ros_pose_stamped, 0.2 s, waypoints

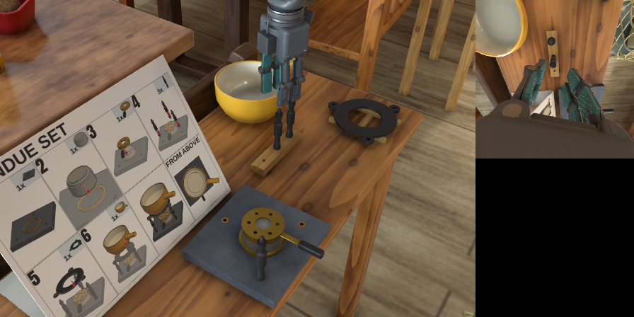R 659 68 179, 0 0 -100, -94 35 0, 40. Camera 216 824 770, 44 -61 -66, -81 -58 0
pose: {position: {x: 0.6589, y: 0.0676, z: 0.1787}, orientation: {x: -0.569, y: 0.822, z: 0.001, w: 0.002}}
gripper: {position: 0.0401}

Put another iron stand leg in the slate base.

pose: {position: {x: 0.6618, y: 0.0619, z: 0.1615}, orientation: {x: -0.577, y: 0.817, z: 0.002, w: 0.002}}
gripper: {position: 0.0410}
